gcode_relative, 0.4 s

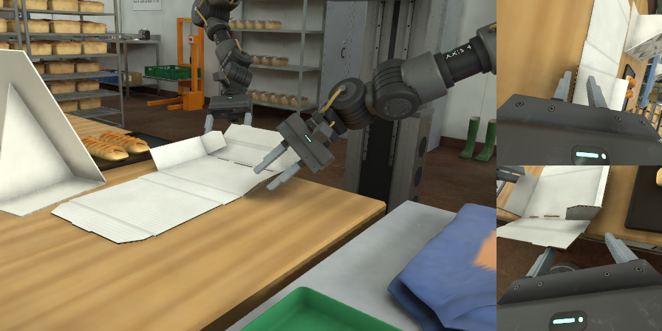R 316 -265 42, 65 42 -63, 45 -88 -12, 93. L 509 17 40, 49 -54 -68, 5 -76 65, 30. Base. Camera 1137 483 305, -74 -60 -30, -64 77 3

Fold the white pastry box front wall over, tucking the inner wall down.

T2 G91 G1 X5.3 Y-6.5 Z-7.5 A0.0 B0.0 C0.0 S0.0
